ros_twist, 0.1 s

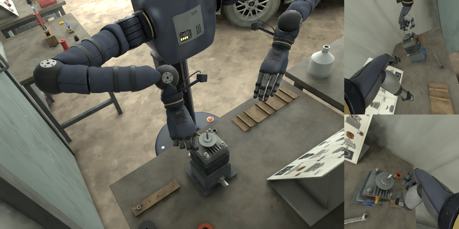R 470 -253 231, 0 0 -100, 97 -26 0, 10, tips 18 29 106, 18 65 108, 6 43 74, -10 40 66, -21 39 60. L 440 75 247, 3 -19 -98, -47 87 -18, 96, tips 15 14 122, 21 -109 123, 4 -109 124, -13 -109 121, -28 -107 100. Base. Camera 896 -456 894, -63 25 -74, 52 84 -16

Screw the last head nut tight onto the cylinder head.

right_twist: {linear: {x: -0.023, y: 0.020, z: -0.003}, angular: {x: -0.01, y: 0.02, z: -0.68}}
right_gripper: {position: 0.010}
right_thumb: {thumb_x: 0.000, thumb_y: 0.000, thumb_z: 0.000}
right_index: {index_x: 0.000, index_y: 0.000, index_z: 0.000}
right_middle: {middle_x: 0.000, middle_y: 0.000, middle_z: 0.000}
right_ring: {ring_x: 0.000, ring_y: 0.000, ring_z: 0.000}
right_little: {little_x: 0.000, little_y: 0.000, little_z: 0.000}
left_twist: {linear: {x: 0.000, y: 0.000, z: 0.000}, angular: {x: 0.00, y: 0.00, z: 0.00}}
left_gripper: {position: 0.096}
left_thumb: {thumb_x: 0.000, thumb_y: 0.000, thumb_z: 0.000}
left_index: {index_x: 0.000, index_y: 0.000, index_z: 0.000}
left_middle: {middle_x: 0.000, middle_y: 0.000, middle_z: 0.000}
left_ring: {ring_x: 0.000, ring_y: 0.000, ring_z: 0.000}
left_little: {little_x: 0.000, little_y: 0.000, little_z: 0.000}
cmd_vel: {linear: {x: 0.000, y: 0.000}, angular: {z: 0.00}}
